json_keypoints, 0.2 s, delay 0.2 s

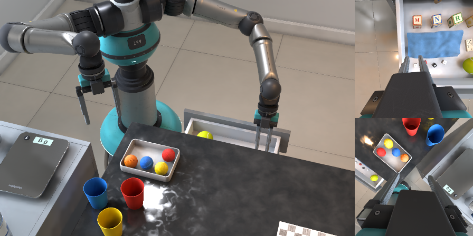R 424 -247 941, 19 -2 -98, -14 -99 0, 80. L 506 275 593, 26 -22 -94, -66 -75 -1, 25. Camera 1386 -457 1923, -63 29 -72, 45 89 -3
{"right": {"points": [401.4, -244.3, 1058.8, 430.6, -197.8, 941.0, 417.1, -296.7, 940.9]}, "left": {"points": [475.5, 301.5, 706.5, 491.5, 258.7, 593.3, 520.9, 292.2, 593.6]}}

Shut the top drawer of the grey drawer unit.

{"right": {"points": [401.3, -244.5, 1058.5, 430.6, -198.0, 940.7, 417.0, -296.9, 940.6]}, "left": {"points": [453.8, 308.6, 730.7, 469.2, 265.5, 617.5, 498.8, 299.0, 617.6]}}
